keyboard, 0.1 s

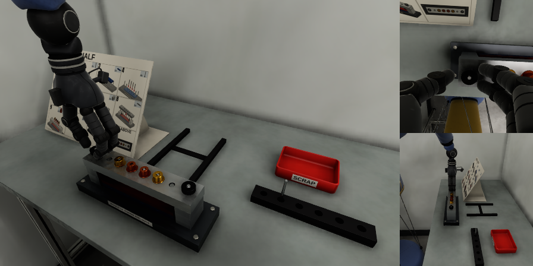R -253 309 435, 0 100 0, 88 0 -48, 38, tips 0 -31 176, 15 29 178, -15 30 178. Base. Camera 435, 0 54 84, 100 1 0

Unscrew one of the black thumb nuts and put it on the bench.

> d1 w1 e11
